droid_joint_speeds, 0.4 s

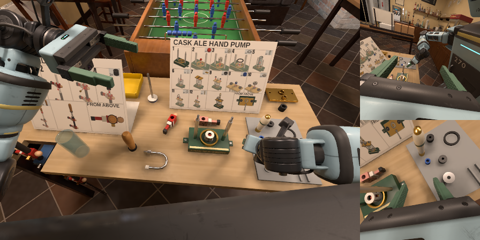R joints 89 62 -100 137 -154 89 112, 400 -296 79, 49 -25 -83, -47 -88 -1, 66. L joints 75 28 -26 95 -56 84 -49, 469 84 388, -31 -94 -14, -95 31 2, 110. Torso joints 429. Base. Camera 175 -7 580, 58 -6 -81, -10 -100 0

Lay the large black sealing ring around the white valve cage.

[-0.02, 0.44, 0.14, -0.30, 0.17, -0.31, -0.08, 0.27, 0.00, 0.00, 0.00, 0.00, 0.00, 0.00, 0.00, 0.00, 0.001, 0.000, 0.000, 0.000]
